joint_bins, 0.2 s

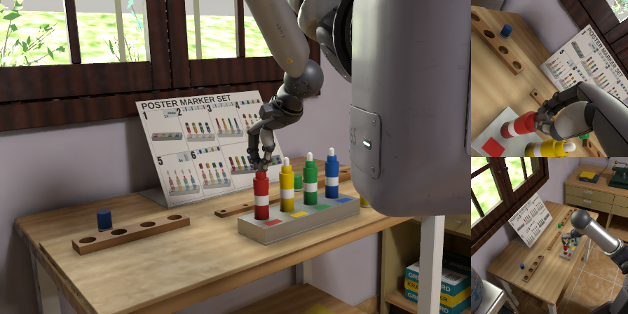R joints 142 28 -77 131 126 -50 -131, 179 -519 156, 5 -2 -100, 58 -81 5, 5, tips 13 29 104, 19 46 105, 5 46 105, -9 36 47. Torso joints 834. Base. Camera 231 371 365, 0 -98 -21, -100 1 -4

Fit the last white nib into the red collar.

127 129 129 128 130 128 127 0 128 128 128 128 128 128 128 128 128 128 128 128 128 128 128 128
